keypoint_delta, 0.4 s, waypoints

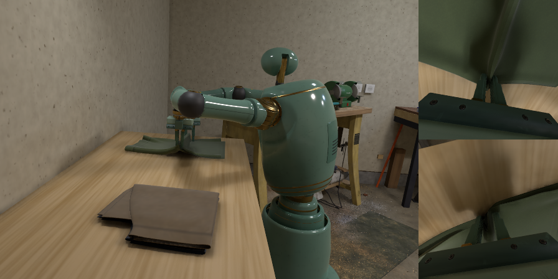R -78 415 1500, 7 99 -11, 100 -7 -3, 25. L -110 377 1266, 0 100 0, 100 0 -6, 10. Base. Camera 1231, 1 27 96, 100 -6 0

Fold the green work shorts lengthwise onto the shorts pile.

R503504500509500500500499500 L500500500495500501504500500 B500500500
